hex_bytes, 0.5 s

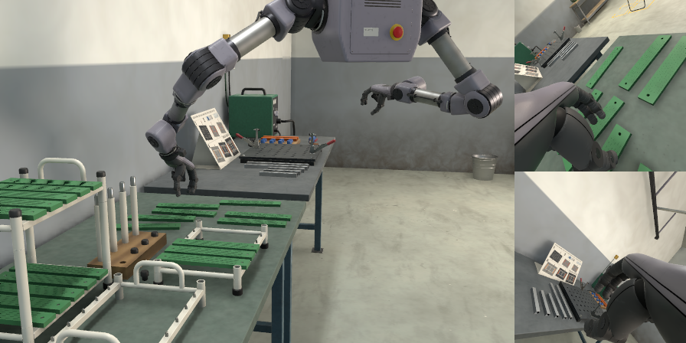R 449 206 2157, -33 78 54, -50 -63 60, 43, tips 15 18 124, 23 76 125, 5 76 125, -11 40 66, -27 38 59. L -245 446 1739, -3 100 -4, -51 -5 -86, 50, tips 15 -14 124, 23 -79 125, 5 -80 125, -11 -40 66, -27 -38 59. Base. Camera 556, 0 21 98, 100 0 0

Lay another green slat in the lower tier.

8008008008008008008CC80080080080080080080080080080080080080080080056B504A188808234DF78C8008008008008008008008008008008008008008008008058007FF
